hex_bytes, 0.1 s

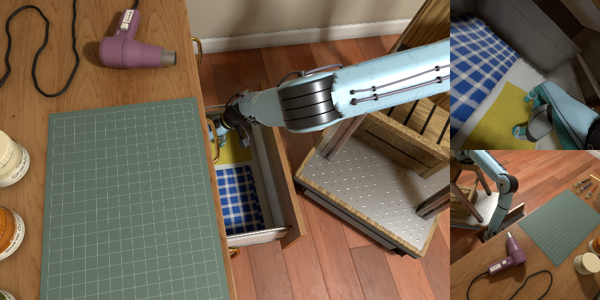R 1 1059 513, 0 100 0, -99 0 -17, 37, tips 15 11 124, 15 83 125, 6 43 74, -10 40 66, -21 39 59. Camera 1425, 4 90 42, 100 -5 0

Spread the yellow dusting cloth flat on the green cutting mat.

7F680181580080080093A800800800800800800800800800800800800800800800
